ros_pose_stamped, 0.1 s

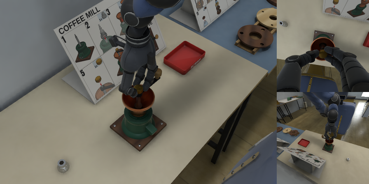R 505 29 210, 0 0 -100, 17 -99 0, 14, tips 0 -22 176, 15 13 177, -15 17 177. Camera 103 434 873, 45 -46 -77, -71 -70 0
pose: {position: {x: 0.5055, y: 0.0294, z: 0.2095}, orientation: {x: 0.996, y: 0.084, z: 0.000, w: 0.000}}
gripper: {position: 0.0145}
thumb: {thumb_x: 0.0000, thumb_y: -0.0219, thumb_z: 0.1758}
index: {index_x: 0.0152, index_y: 0.0134, index_z: 0.1770}
middle: {middle_x: -0.0152, middle_y: 0.0167, middle_z: 0.1775}

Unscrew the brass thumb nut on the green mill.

pose: {position: {x: 0.5046, y: 0.0290, z: 0.2115}, orientation: {x: 0.973, y: 0.230, z: 0.000, w: 0.000}}
gripper: {position: 0.0002}
thumb: {thumb_x: 0.0000, thumb_y: 0.0004, thumb_z: 0.1661}
index: {index_x: 0.0152, index_y: -0.0019, index_z: 0.1702}
middle: {middle_x: -0.0152, middle_y: -0.0001, middle_z: 0.1705}
